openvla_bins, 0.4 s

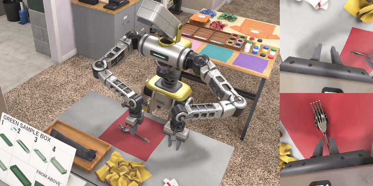R -32 206 1566, -6 80 60, 52 -49 70, 22. L 164 257 1392, -5 80 59, -86 -34 39, 30. Base. Camera 1952, 5 -80 -59

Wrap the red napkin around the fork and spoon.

117 103 109 129 109 114 62 108 124 134 128 128 128 70 128 128 128
